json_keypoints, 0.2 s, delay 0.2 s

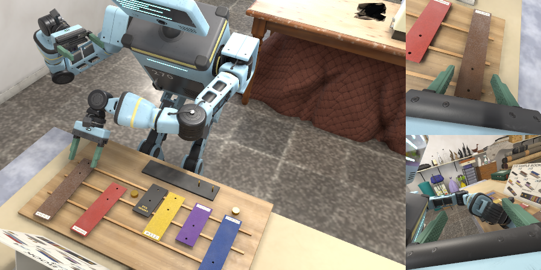R 381 -208 1080, 34 94 -7, 94 -34 -4, 110. L 611 -95 813, 67 2 -74, 3 -100 0, 74. Camera 1271 534 1723, -71 -23 -67, -38 92 8
{"right": {"points": [340.5, -320.5, 1088.3, 319.7, -185.8, 1082.2, 441.9, -229.8, 1077.5]}, "left": {"points": [531.0, -97.2, 901.9, 612.7, -141.8, 812.7, 609.6, -47.8, 812.5]}}

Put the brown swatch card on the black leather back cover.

{"right": {"points": [340.2, -320.4, 1088.3, 319.7, -185.6, 1082.2, 441.8, -229.9, 1077.5]}, "left": {"points": [531.4, -95.7, 878.8, 613.0, -140.4, 789.7, 610.1, -46.5, 789.4]}}
